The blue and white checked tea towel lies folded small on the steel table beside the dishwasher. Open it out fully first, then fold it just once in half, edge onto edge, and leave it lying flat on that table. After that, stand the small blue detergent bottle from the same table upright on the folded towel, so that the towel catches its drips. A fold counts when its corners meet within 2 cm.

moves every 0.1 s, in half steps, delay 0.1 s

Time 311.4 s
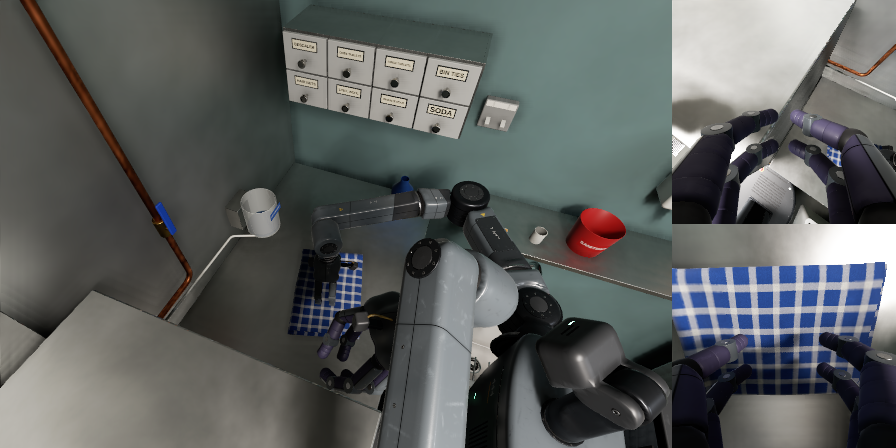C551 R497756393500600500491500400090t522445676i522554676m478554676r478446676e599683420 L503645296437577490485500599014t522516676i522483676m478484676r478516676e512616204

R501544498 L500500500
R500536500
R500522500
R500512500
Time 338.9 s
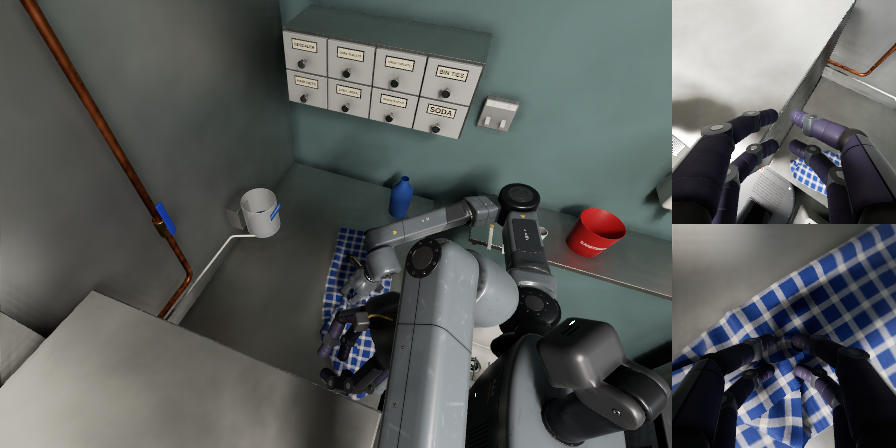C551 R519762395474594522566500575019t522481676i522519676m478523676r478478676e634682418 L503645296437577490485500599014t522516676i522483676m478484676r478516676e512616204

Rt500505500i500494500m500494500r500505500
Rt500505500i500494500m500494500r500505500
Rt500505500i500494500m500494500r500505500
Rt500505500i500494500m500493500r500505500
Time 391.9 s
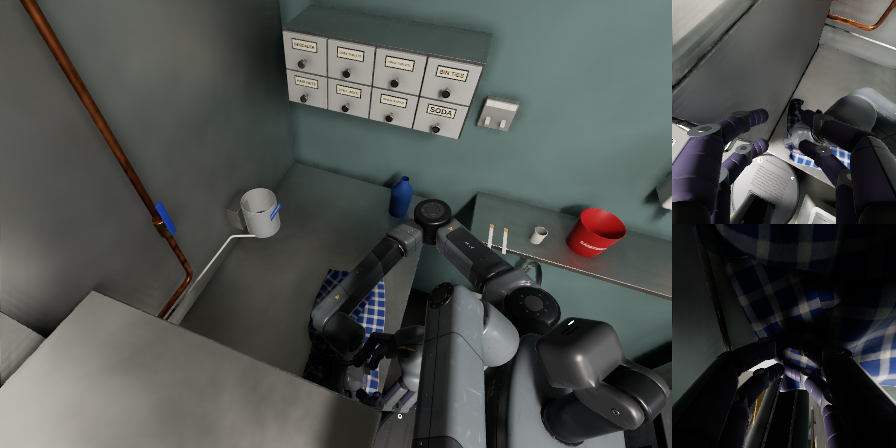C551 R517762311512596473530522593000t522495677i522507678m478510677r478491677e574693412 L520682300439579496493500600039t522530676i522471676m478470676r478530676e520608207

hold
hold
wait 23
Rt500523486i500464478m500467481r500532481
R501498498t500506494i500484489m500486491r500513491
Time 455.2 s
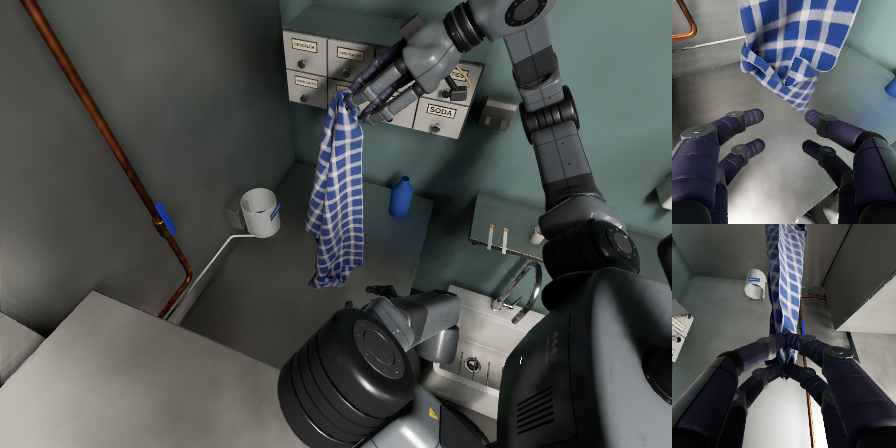C551 R513582387431571516478500403000t522495677i522508678m478509676r478490677e622608419 L522715357451561562578500563051t522535676i522465676m478465676r478535676e504590275

hold
hold
hold
hold
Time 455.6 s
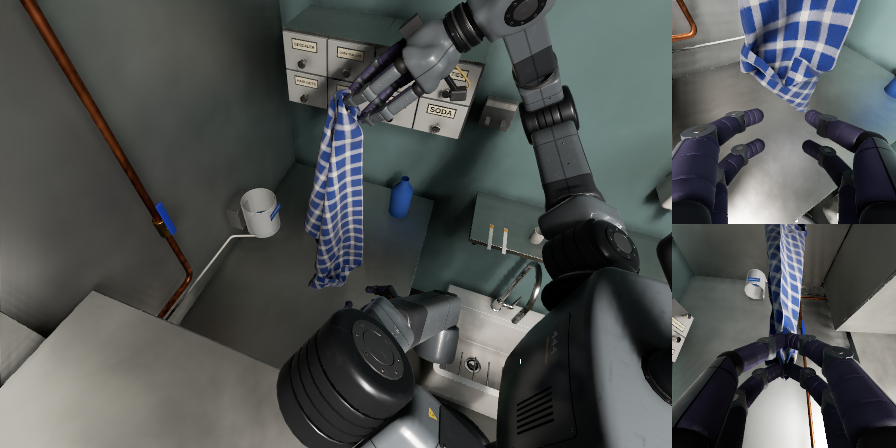C551 R513582387431571516477500403000t522495677i522508678m478509676r478490677e622608419 L522715357451561562578500562052t522535676i522465676m478465676r478535676e504590275

hold
hold
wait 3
L494498510t500495500i500505500m500505500r500495500
L483498520
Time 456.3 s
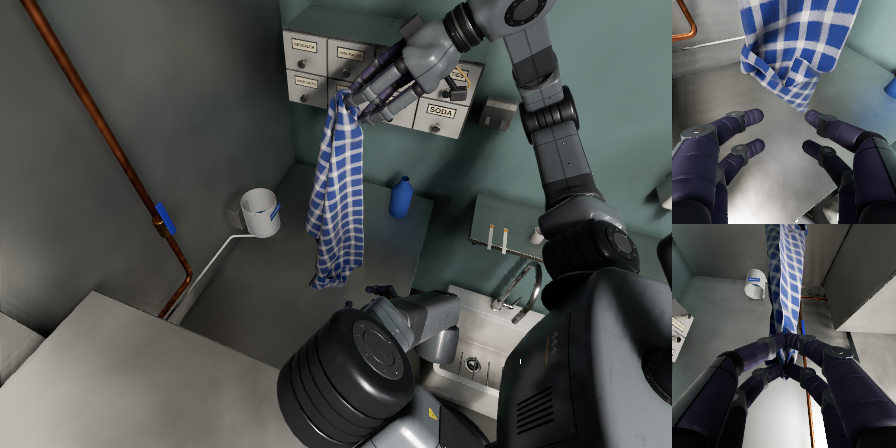C551 R513582387431571516478500403000t522495677i522508678m478509676r478490677e622608419 L522715358450561562578500563050t522534676i522465676m478466676r478535676e504590275

L473498533t500495500i500505500m500505500r500495500
L465498542t500499500i500501500m500501500r500499500
L468498541t500493498i500509498m500509498r500491498
L473498533t500498500i500503500m500503500r500497500
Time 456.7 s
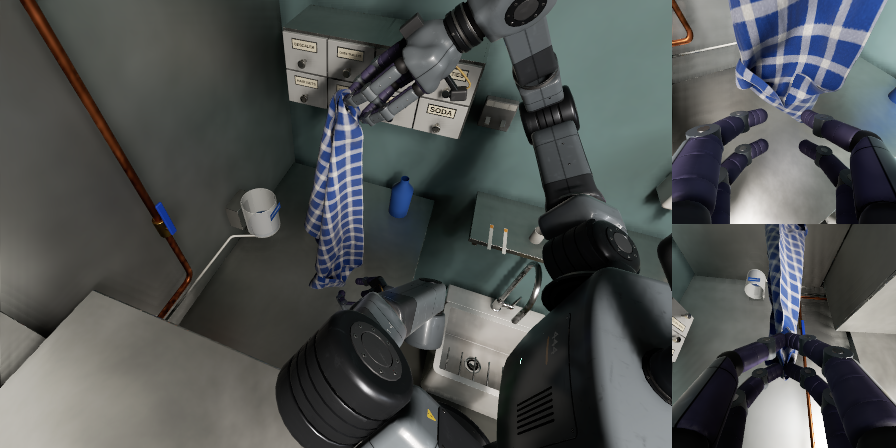C551 R513582387431571516477500403000t522495677i522508678m478509676r478490677e622608419 L515714365450561562578500563041t522530676i522470676m478470676r478530676e503591275

L479498527t500494499i500509498m500508498r500492498e488514493
L482498522t500501501i500498501m500498501r500502501e478526486
R499498497 L486500515e483520490
L490500508
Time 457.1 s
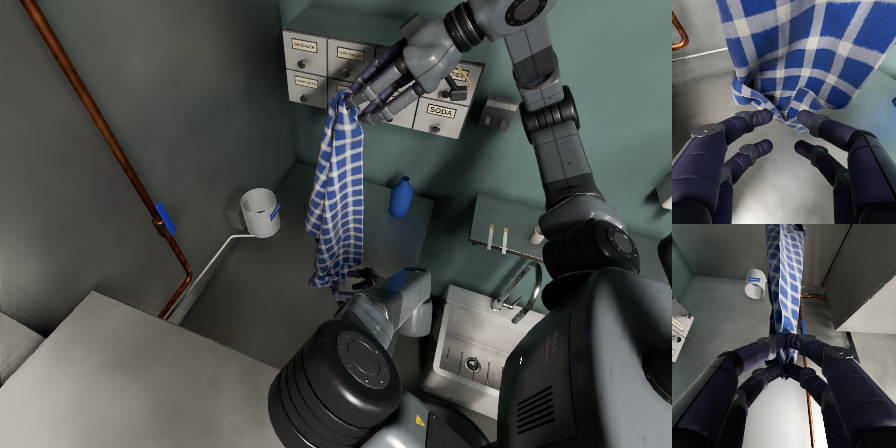C551 R513582387431571516478500403000t522495677i522508678m478509676r478490677e622608419 L510714371450561561578500563033t522526676i522474676m478474675r478526675e500595273

L497500505
hold
hold
hold
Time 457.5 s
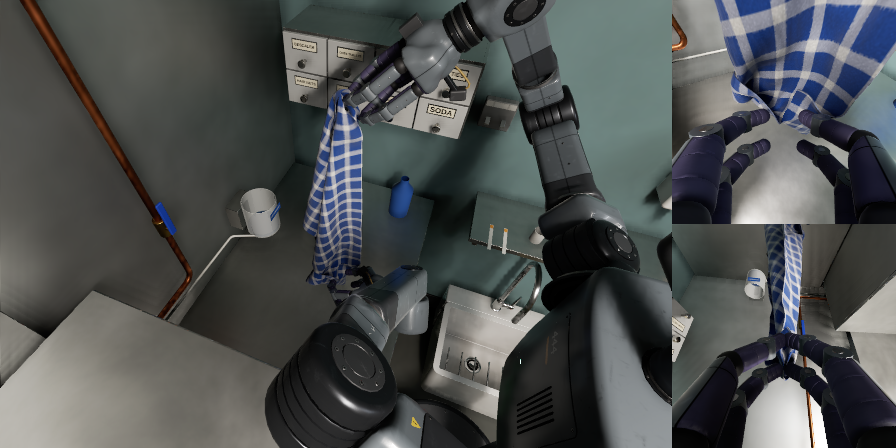C551 R513582387431571516477500403000t522495677i522508678m478509676r478490677e622608419 L510714372451561562578500563035t522527676i522472676m478473676r478527676e500595273

hold
hold
hold
L501498498
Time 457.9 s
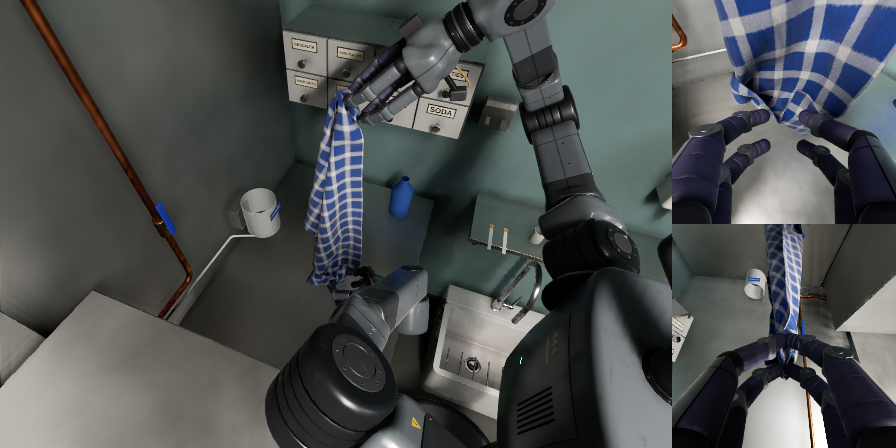C551 R512582387431571516478500403000t522495677i522508678m478509676r478490677e622608419 L510714372451561562578500562035t522527676i522472676m478473676r478527676e500595273

hold
hold
hold
hold
hold
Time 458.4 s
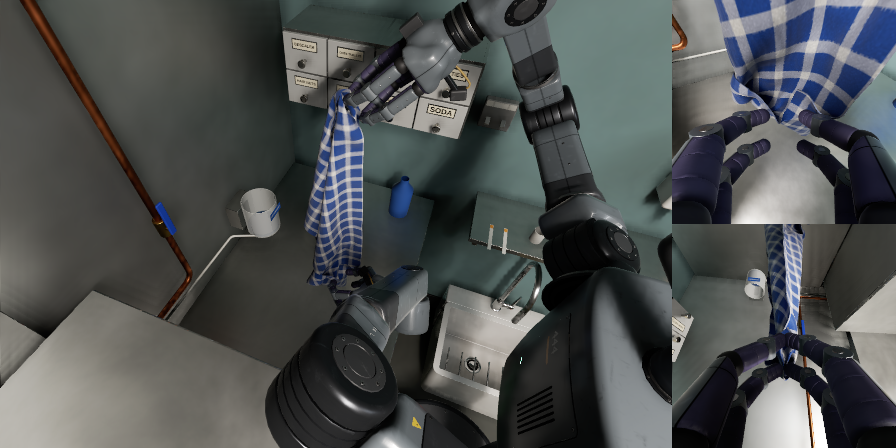C551 R513582387431571516478500403000t522495677i522508678m478509676r478490677e622608419 L510714372451561562578500562035t522527676i522472676m478473676r478527676e500595273

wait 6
Lt500496500i500504500m500504500r500496500
L500500500t500495500i500505500m500505500r500495500
Lt500495500i500505500r500495500
Lt500495500i500505500m500505500r500495500
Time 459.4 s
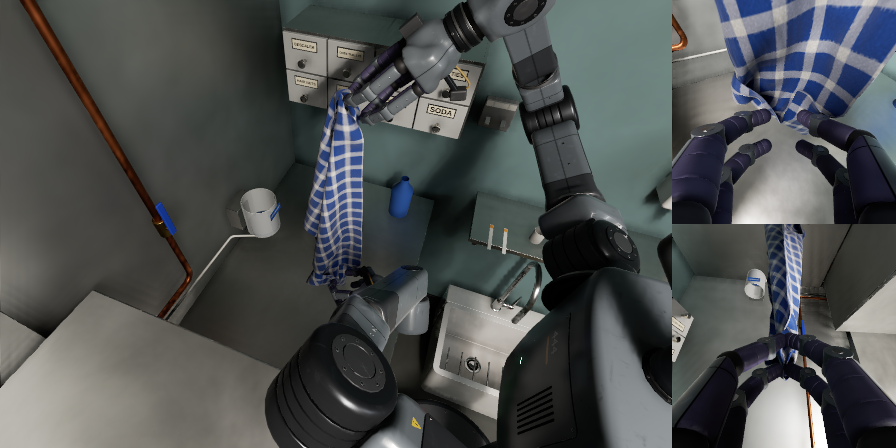C551 R513582387431571516477500403000t522495677i522508678m478509676r478490677e622608419 L510714372451561562578500562028t522523676i522476676m478476676r478524676e500595273

Lt500495500i500505500m500505500r500495500
Lt500495500i500505500m500505500r500495500
Lt500495500i500505500m500505500r500495500
Lt500495500i500505500m500505500r500495500
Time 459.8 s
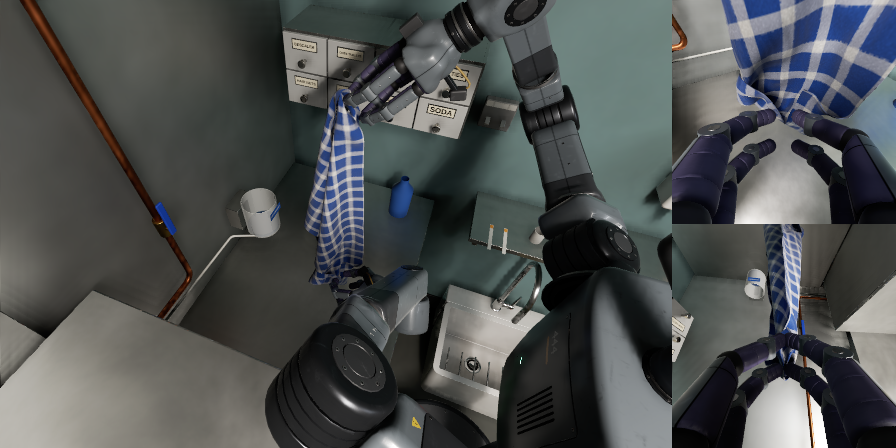C551 R513582387431571516478500403000t522495677i522508678m478509676r478490677e622608419 L510714372451561562578500562016t522517676i522482676m478482676r478518676e500595273

Lt500495500i500505500m500505500r500495500
Lt500495500i500505500m500505500r500495500
Lt500495500i500505500m500505500r500495500
Lt500495500i500505500m500505500r500495500
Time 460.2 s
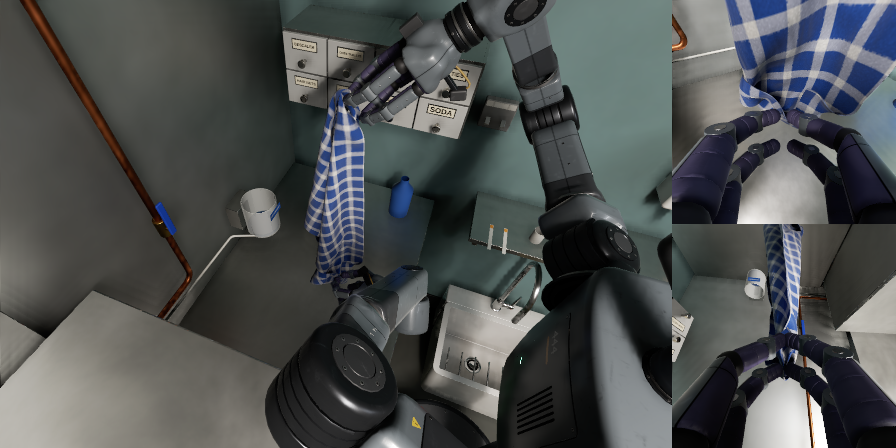C551 R513582387431571516478500403000t522495677i522508678m478509676r478490677e622608419 L510714372451561562578500562005t522511676i522487676m478487676r478513676e500595273

Lt500495500i500506500m500505500r500495500
Lt500494500i500506500m500505500r500495500
Lt500493499i500508499m500505500r500495500
Lt500497498i500503498m500506499r500494499
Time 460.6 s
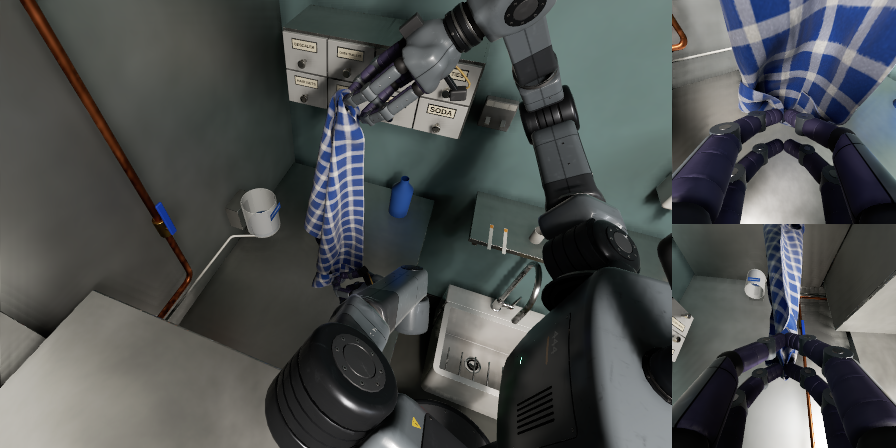C551 R513582387431571516478500403000t522495677i522508678m478509676r478490677e622608419 L510714372451561562578500562001t522509678i522489678m478491676r478509677e500595273

Lt500491496i500512495m500508496r500492496
Lt500482491i500525488m500521489r500479489
Lt500473486i500537480m500532481r500468481
Lt500471484i500540476m500535478r500465478
